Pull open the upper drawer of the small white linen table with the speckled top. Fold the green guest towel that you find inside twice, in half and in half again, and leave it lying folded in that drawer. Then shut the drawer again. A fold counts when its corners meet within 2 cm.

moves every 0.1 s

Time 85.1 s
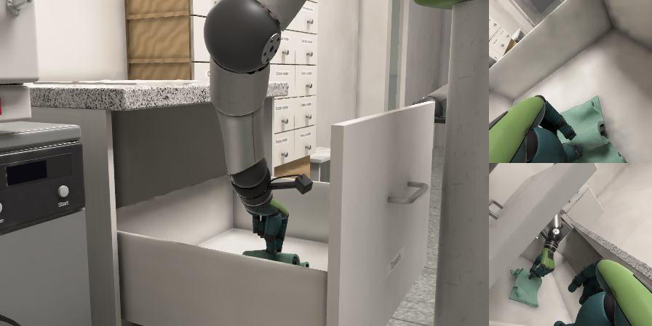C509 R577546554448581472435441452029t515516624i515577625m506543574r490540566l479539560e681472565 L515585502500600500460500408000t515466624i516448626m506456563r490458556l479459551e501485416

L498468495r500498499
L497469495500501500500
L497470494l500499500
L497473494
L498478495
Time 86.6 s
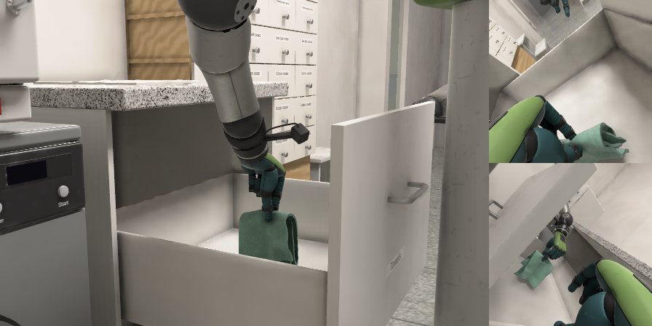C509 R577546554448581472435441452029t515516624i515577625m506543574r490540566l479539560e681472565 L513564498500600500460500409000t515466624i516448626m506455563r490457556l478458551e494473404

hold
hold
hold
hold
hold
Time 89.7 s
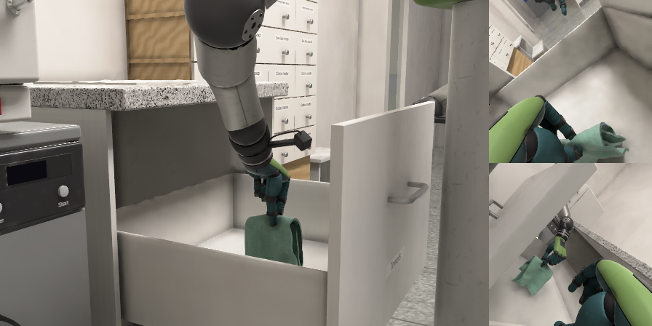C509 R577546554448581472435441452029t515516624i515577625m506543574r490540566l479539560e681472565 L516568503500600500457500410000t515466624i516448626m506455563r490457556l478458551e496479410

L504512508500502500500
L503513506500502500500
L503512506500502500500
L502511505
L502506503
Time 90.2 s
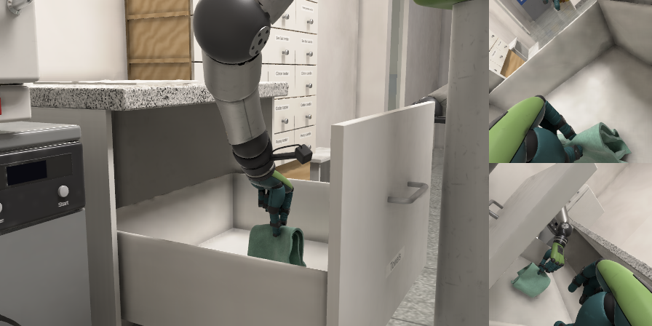C509 R577546554448581472435441452029t515516624i515577625m506543574r490540566l479539560e681472565 L518575508500600500454500411000t515466624i516448626m506455563r490457556l478458551e498483416

hold
L500500500
hold
L500500500500501500500
L500500500
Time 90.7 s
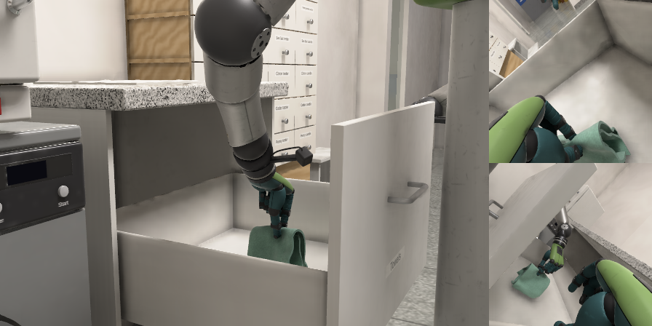C509 R577546554448581472435441452029t515516624i515577625m506543574r490540566l479539560e681472565 L518575508500600500453500412000t516466624i516448626m506455563r490457556l478458551e498483416

hold
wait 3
L502500506499500501500
L505501512498501501500
L507502515498502502500
L507504514497502502500
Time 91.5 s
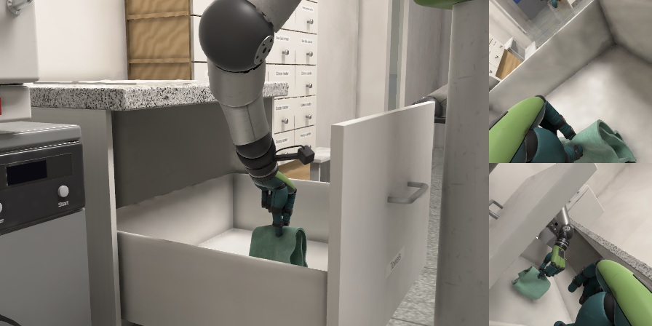C509 R577546554448581472435441452029t515516624i515577625m506543574r490540566l479539560e681472565 L519576511499600498452498412000t516466624i516448626m506455563r490457556l478458551e499485420

L507507513497501502500
L506509512497501502500
L506509510496501502500
L504509508497501502500
L503505505498501501500
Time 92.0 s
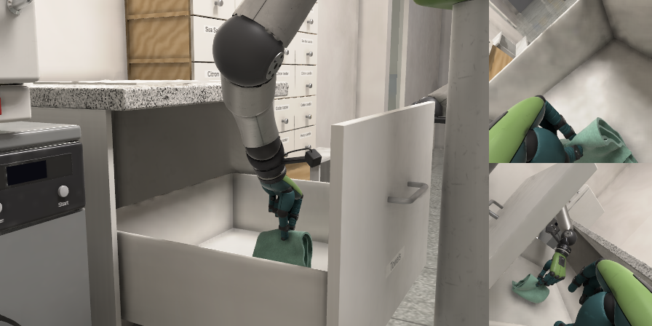C509 R577546554448581472435441452029t515516624i515577625m506543574r490540566l479539560e681472565 L523580518495600492451490414000t516466625i516448626m506455563r490457556l478458551e503490429

hold
L500500500
hold
hold
L500500500
L500498499500504500500
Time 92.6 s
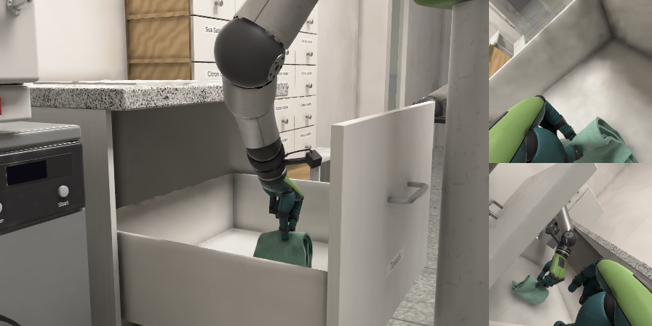C509 R577546554448581472435441452029t515516624i515577625m506543574r490540566l479539560e681472565 L523581518495599491450490414000t516466625i516448626m506455563r490457556l478458551e503490429

L499493497500511500500
L497490495500513500500
L496491493500510500500
L496495492500506500500
L497502494500503500500
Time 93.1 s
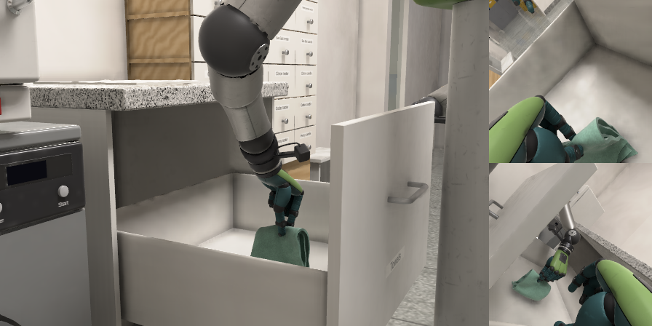C509 R577546554448581472435441452029t515516624i515577625m506543574r490540566l479539560e681472565 L521577515493599492436490424000t517466625i516448626m506455563r490457556l478458551e498487429

L499508497
L500511499
L500509499
hold
hold
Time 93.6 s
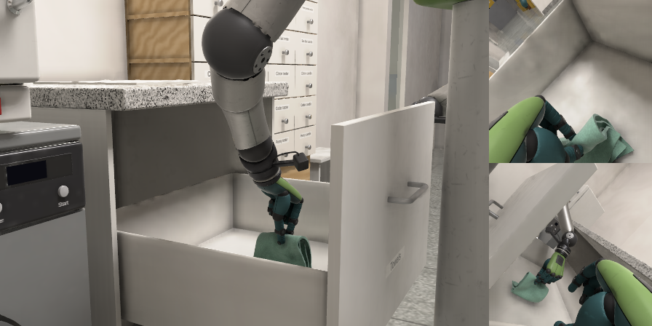C509 R577546554448581472435441452029t515516624i515577625m506543574r490540566l479539560e681472565 L521581514493599492435489424000t517466625i516448626m506455563r490457556l478458551e499487430

hold
L499496500499500501500
L499492499498500501500
L498490498498499502500
L499491498497499502500
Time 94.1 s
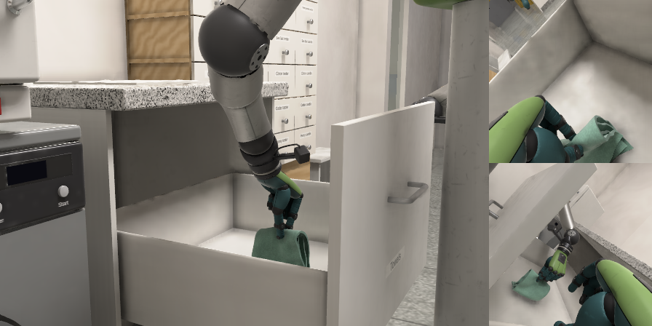C509 R577546554448581472435441452029t515516624i515577625m506543574r490540566l479539560e681472565 L520578513491599490436486424000t517466625i516448626m506455563r490457556l478458551e498487429

L499492497497499502500
L498492496497499502500
L497494493496499503500
L496496493496498503500
L497498493497498502500
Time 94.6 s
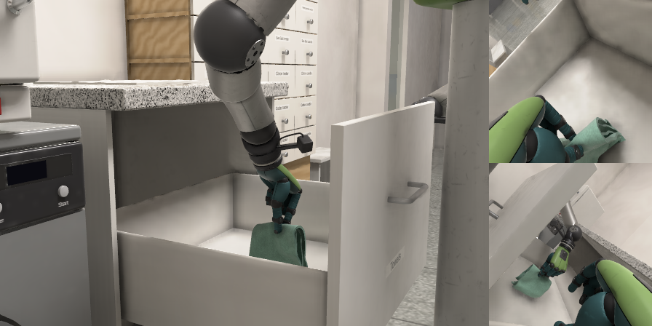C509 R577546554448581472435441452029t515516624i515577625m506543574r490540566l479539560e681472565 L519574510487598483439479423000t517466625i517448626m506455563r490457556l478458551e497485427

L497500494497498502500
L498500496
L499500499499500501500
L500500500
hold
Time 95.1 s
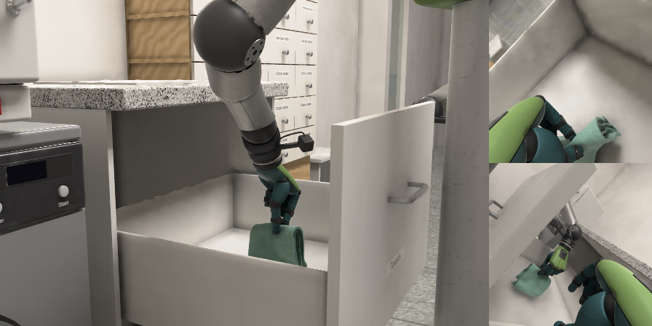C509 R577546554448581472435441452029t515516624i515577625m506543574r490540566l479539560e681472565 L518574509485597481441476423000t517467625i517448626m506455563r490457556l478458551e497485427

hold
hold
L501505501
L502511503
L503513504
L503512505
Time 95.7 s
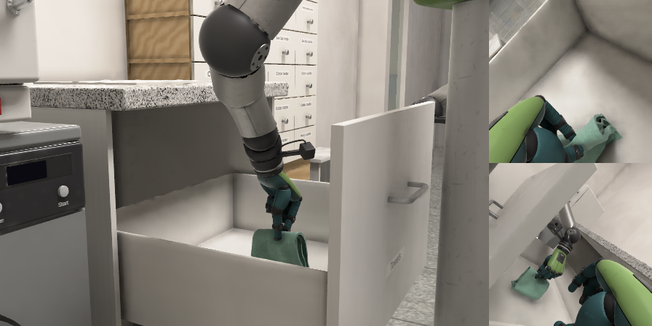C509 R577546554448581472435441452029t515516624i515577625m506543574r490540566l479539560e681472565 L519579510485597481441476423000t517467625i517448626m506455563r490457556l478458551e498487429

L504511507
L504510509
L505509509
L504509509
L504509509
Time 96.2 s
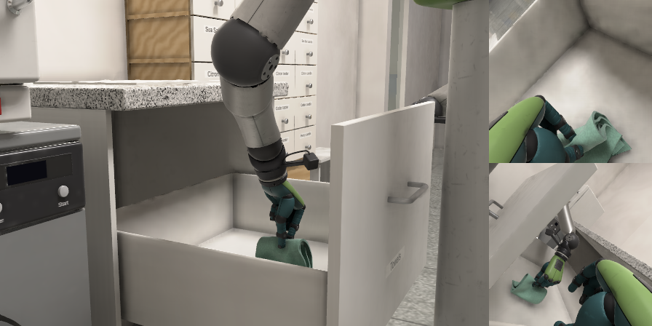C509 R577546554448581472435441452029t515516624i515577625m506543574r490540566l479539560e681472565 L521584515485597481441476423000t517467625i517448626m506455563r490457556l478458551e502490434

L505509509499500501500
L505509509
L504510509499500501500
L504510508
L505510508
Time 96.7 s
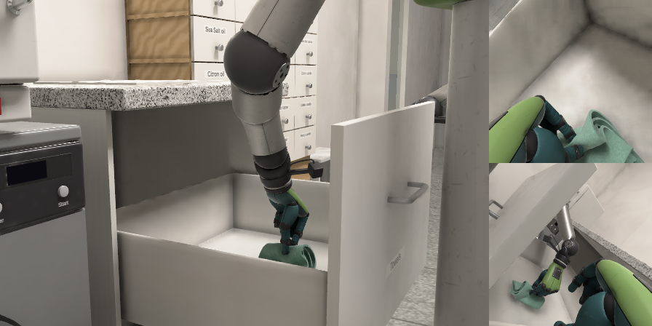C509 R577546554448581472435441452029t515516624i515577625m506543574r490540566l479539560e681472565 L524590520484597479441474424000t517467625i517448626m506455563r490457556l478458551e506493441

L504510507
L503509506
L501505504
hold
hold
hold
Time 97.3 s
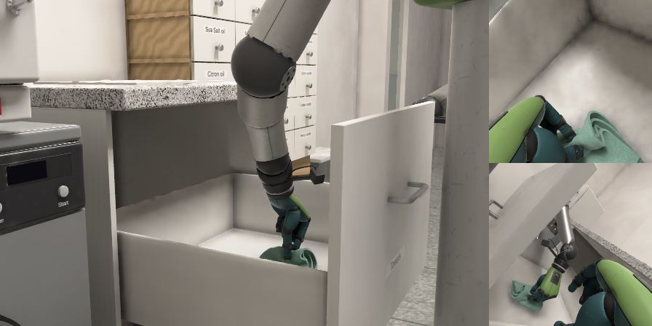C509 R577546554448581472435441452029t515516624i515577625m506543574r490540566l479539560e681472565 L525593522484597479441474424000t517467625i517448626m506455563r490457556l478458551e508494445

L501501503501500500500
L503502505
L504501507501500499500
L504501507502500499500
L503501507502500499500
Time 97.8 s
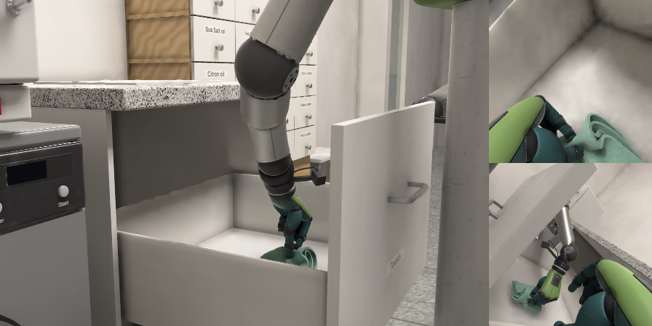C509 R577546554448581472435441452029t515516624i515577625m506543574r490540566l479539560e681472565 L526593525485597482441476423000t517467625i517448626m506455563r490457556l478458551e510495447

L503501505
hold
hold
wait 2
L500500500505500496500
L500500500509500492500
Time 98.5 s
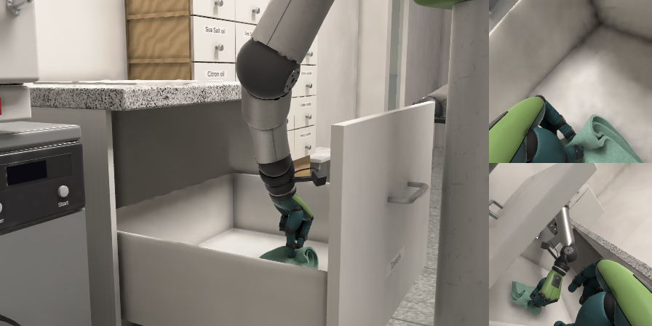C509 R577546554448581472435441452029t515516624i515577625m506543574r490540566l479539560e681472565 L527593526488598485440481422000t517466625i517448626m506455563r490457556l478458551e510495447

L499501499511500491500
L499501500512500491500t504459478i509540474
L499501500512500491500
L499501500511500491500
L500501500510500492500
